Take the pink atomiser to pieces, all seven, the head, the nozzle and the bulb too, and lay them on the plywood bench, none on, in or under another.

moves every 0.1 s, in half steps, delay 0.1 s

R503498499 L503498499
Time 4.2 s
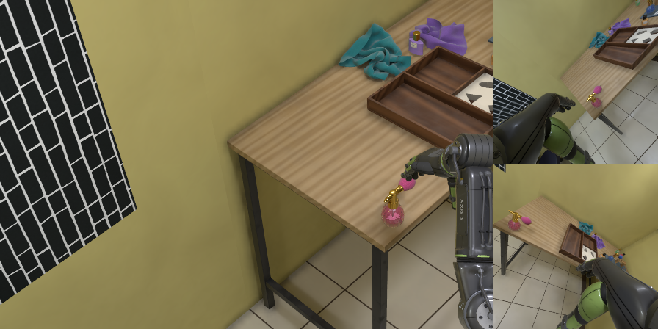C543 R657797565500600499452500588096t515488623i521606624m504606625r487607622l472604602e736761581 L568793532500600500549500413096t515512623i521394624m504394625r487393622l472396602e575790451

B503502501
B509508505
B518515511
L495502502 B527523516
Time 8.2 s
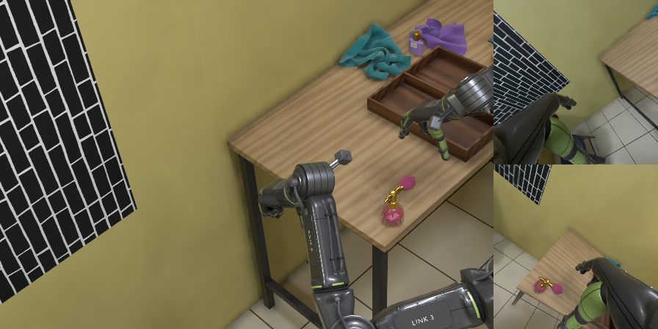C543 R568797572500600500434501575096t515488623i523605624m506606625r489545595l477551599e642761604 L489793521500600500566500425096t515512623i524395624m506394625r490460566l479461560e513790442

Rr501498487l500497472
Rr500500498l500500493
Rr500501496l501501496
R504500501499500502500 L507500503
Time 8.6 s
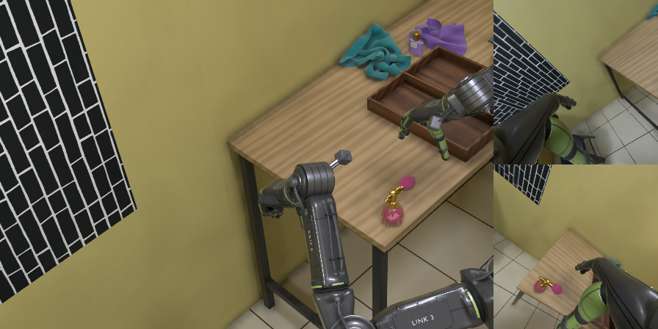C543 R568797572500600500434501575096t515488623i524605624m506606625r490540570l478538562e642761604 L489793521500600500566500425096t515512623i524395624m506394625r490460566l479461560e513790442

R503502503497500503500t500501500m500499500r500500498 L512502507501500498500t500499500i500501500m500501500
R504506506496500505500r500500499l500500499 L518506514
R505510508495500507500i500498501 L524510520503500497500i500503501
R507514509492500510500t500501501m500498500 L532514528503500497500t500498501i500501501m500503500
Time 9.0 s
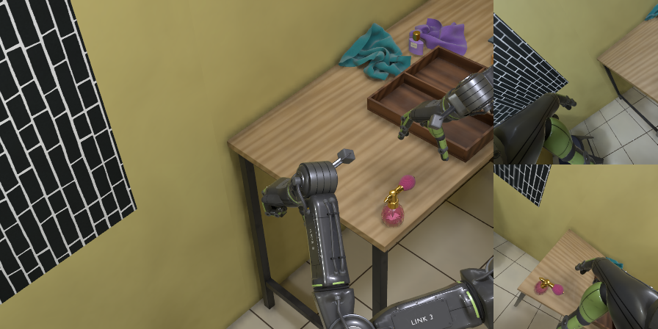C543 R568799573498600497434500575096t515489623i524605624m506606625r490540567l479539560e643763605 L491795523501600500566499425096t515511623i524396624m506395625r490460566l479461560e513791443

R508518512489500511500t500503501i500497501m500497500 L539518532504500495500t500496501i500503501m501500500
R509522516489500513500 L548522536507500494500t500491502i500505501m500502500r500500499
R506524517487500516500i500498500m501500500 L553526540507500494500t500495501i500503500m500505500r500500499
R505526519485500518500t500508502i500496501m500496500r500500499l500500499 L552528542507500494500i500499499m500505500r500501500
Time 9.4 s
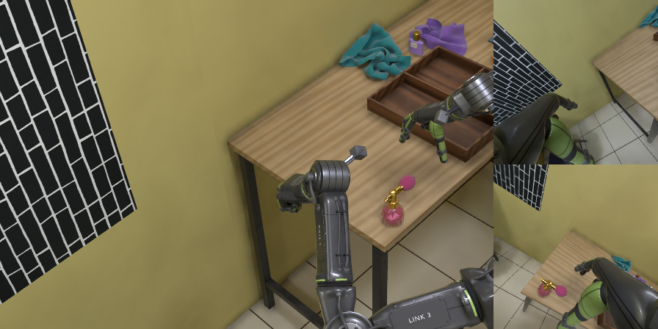C543 R569803576489599489434501575096t515491624i524602625m506603625r490540566l479539560e649768609 L500800530505600505566500425090t515505625i523404627m506396625r490460566l479461560e513793446

R507528520485500516500t500504500i500497500l501500500 L552530544505500493500t500497500i500496498m500505500r500500501
R507528520485500516500t500511502i500495501m500494500r500500499l500500499 L552530544505500491500i500496498m500505500
R507528520485500516500t500501499i500498499r500500501l500500501 L552530542507500492500t500497500i500502498m500505500
R508528518486500518500 L555530541507500494500t500497499m500505500
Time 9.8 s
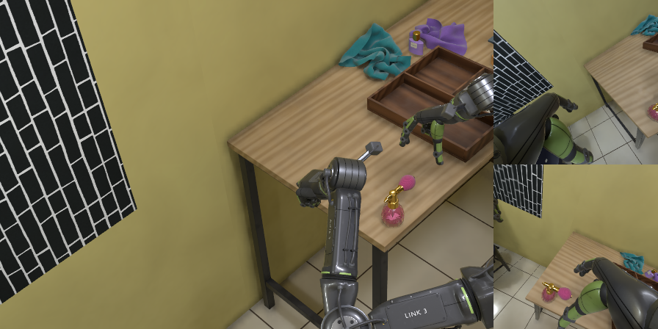C543 R569810580477595478434501575084t515499625i524597626m506598625r490540566l479539559e659778613 L511807540511599509566499425083t515502625i523405627m506403625r490460567l479461560e512798452

R506528517486500518500t500496498i500498499m500498500 L555528541507500494500t500492501i500497499m500504500r500500498l500500499
R508528518485500516500t500499499m500498500 L554526543507500492500t500497500i501498499m500504500r500500499l501500500
R507528520485500516500t500506501i500495501m500495500r500500499l500500499 L554526543507500492500t500496500i500502499m500505500l500500501
R507530520485500516500t500518501i499490501m500490500r500500497l501500497 L552528542507500494500t500499499i500509499l500500501
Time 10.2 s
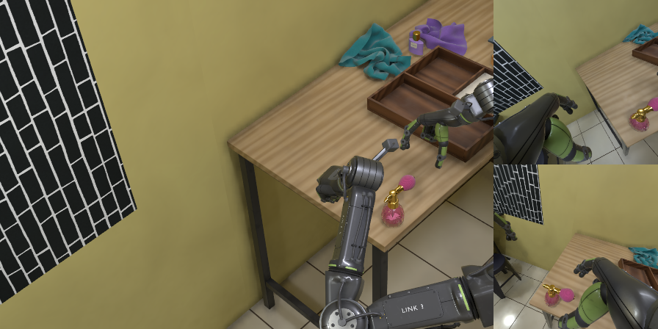C543 R570816583466588468433501575083t515497624i524595625m506596625r490540567l479539560e669787614 L523813550516598514567500425075t515496625i524404626m506409625r490460566l479461559e513803459

R508532518485500518500t500504500i500497500m500498500r500500499l500500499 L552528542507500494500t500498499i500509499m500505500e506520539
R506528517486500518500t500513500i500492500m500494500r500500498l500500499 L554528543507500494500t500497500i500505500m500504500e507520537
R506526517487500516500t500496499i500501499m500499500r500500501l500500501 L555528541507500494500t500494500i500503500m500504500l500500499
R506526517487500516500t500503500i500498500m500495500r500500499l501500500 L551528539507500492500t501479498i500509500m500510498r500500498l500500498
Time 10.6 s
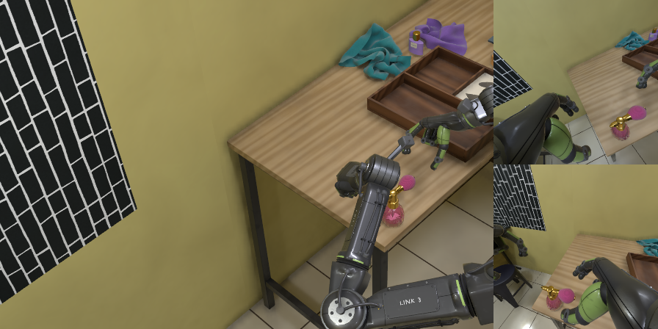C543 R570823587455579459433500574063t515510625i524587626m506589625r490540565l478539558e680795613 L535820560521596519566500425065t515494624i523414625m506414625r490460566l479461560e514808467

R504528517485500516500t500496499i500501500m500499500r500500501l500500501 L547528540507500492500t500496500i500506500m500505500r500500501l501500500
R503526514486500514500t500497499i500501500m500501500r500500501l500500501 L541526538505500493500t500498500i500503500r500500501
R502522511489500513500i500501500m500501500 L537522532504500495500t499505501i500501500m500500501l500500501
R503516510492500510500t500498500m500501500 L529516524503498497500
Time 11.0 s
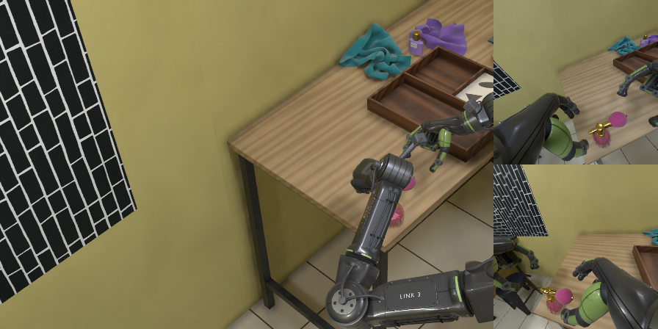C543 R571828591447569451433501574065t515507624i523587626m506587625r490540566l478539559e687800611 L545826569526594522566499425051t515485624i523419625m506420625r490460566l479461560e517814476

R504510506495500507500 L523512518503500497500t500499500
R503506503496500505500i500499500 L515508510t500500499
R499504502 L509504504503500499500t500500499
Lt500501500
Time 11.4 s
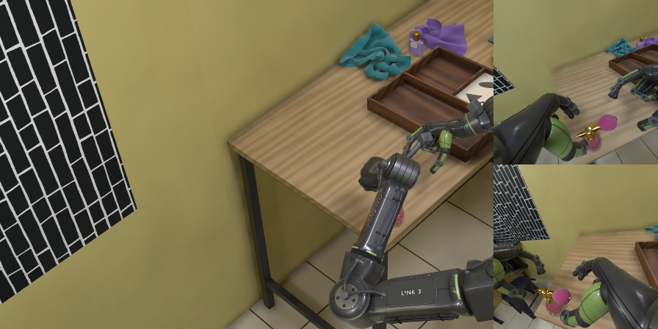C543 R571831593444564448433501574067t515506624i523588626m506588625r490540566l478539559e690803610 L549829573528593524567500425050t515485624i523421625m506421625r490460566l478461560e519817480

hold
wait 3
R501496496 L501498496
R502496494
hold
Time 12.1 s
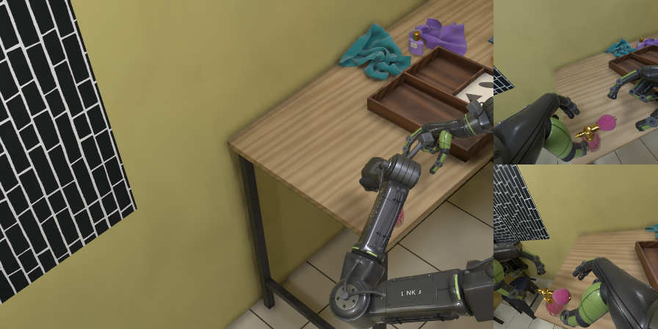C543 R571831592444564448433501574066t515506625i523587626m506588625r490540566l478539559e690803610 L549829573528593525567500425051t515486624i523421625m506421625r490460566l478461560e519817480

R501498498
hold
Rm500499500 Lt500499500
Rt500503500i500499500m500498500
R498500495t500508500i500497500m500496500r500500498l501500498 L503500497i500501500m500501500
R495504492t500503500i500499500m500498500r499500500l501500500 L503506499t500497500
R491510490t500509500i500495500m500495500r500500498l500500499 L504514501t500490499i500504500m500504499r500500498l501500498
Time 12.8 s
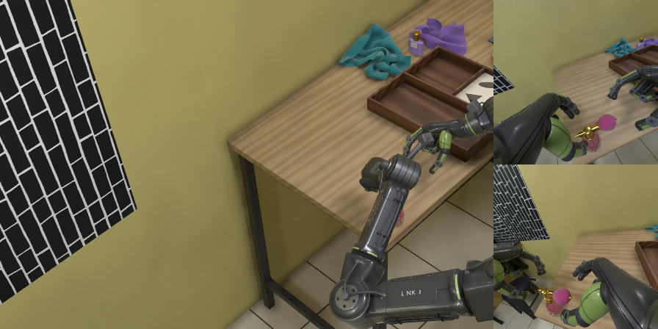C543 R571831592444564448433501574062t515508625i523586626m506586625r490540566l479539559e690803610 L549829572528593525567500426050t515485624i523421625m506421625r490460566l478461560e520817480

R487512489t500498500i500499500m501500500r500500501l500500501 L506516502t500495500i500502500m500502500r500500499l501500500
R486514486499502502500t500499500m500499500 L506516502t501486498i500507500m500507499r500499498l500499498
R486514486i501500500 L505518504t500499500i500501500m500501500r500500501l500500501
R488514487t500500499i500499500m500499500 L505518504t500492499i500505500m500504500r500500499l500500499
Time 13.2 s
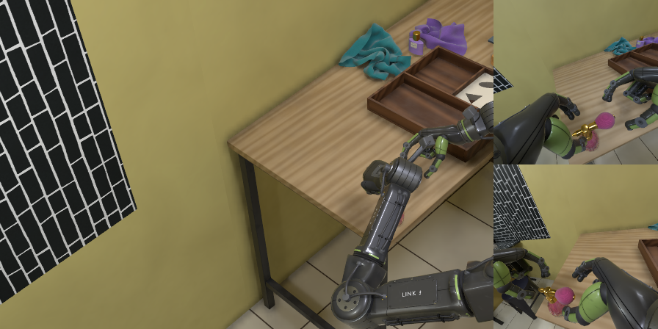C543 R568834590443564448433501574057t515511625i523584626m507583625r490540565l479539559e687806610 L550833573528593525567500425038t515478624i523424625m506424625r490460565l479461559e520819480

R487514489t500503500m500498500 L506516502t499506501i500501500m500500501r500500502l500500501
R487516489t500509499i499496499m500495499r500500498l500500499 L506516502t499504501i500501500m500500501r500500501l500500501
R488514487t500504500i500498500m500498500r500501500l501500500 L505518504t500505501i500501500m500501500
R489512489t500509499i500495499m500495499r500500498l500500499 L505516504t500501500
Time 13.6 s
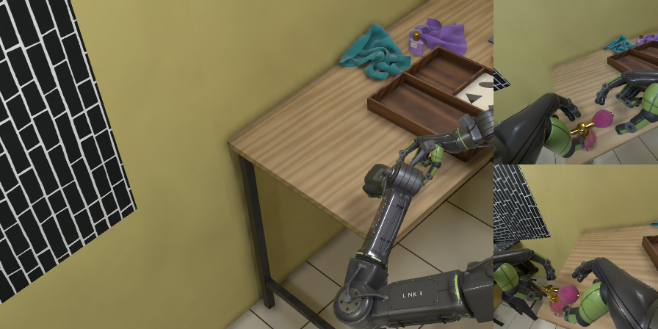C543 R565838588443564448433501575053t515514624i523582625m506581625r490540566l479539559e684810609 L551837574528593525567500425035t515477624i523428625m506427625r490460566l479461559e522821480

R493508491t500497500i501500500m500501500r500500501l500500501 L504512501t501497500
R496504494 L502506501t500499500m500501500
R498502495t500494501
Lt500501500
